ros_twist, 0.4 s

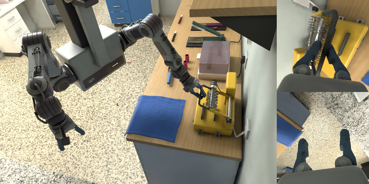R 376 -347 427, 0 0 -100, 0 -100 0, 72. L 489 282 210, 73 14 -67, -60 -34 -72, 7. Base. Camera 949 -380 1044, -62 39 -68, 66 73 -18

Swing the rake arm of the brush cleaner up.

right_twist: {linear: {x: 0.000, y: 0.000, z: 0.000}, angular: {x: 0.00, y: 0.00, z: 0.00}}
right_gripper: {position: 0.072}
left_twist: {linear: {x: 0.122, y: 0.065, z: 0.129}, angular: {x: -0.03, y: 0.06, z: 0.00}}
left_gripper: {position: 0.008}
cmd_vel: {linear: {x: 0.000, y: 0.000}, angular: {z: 0.000}}
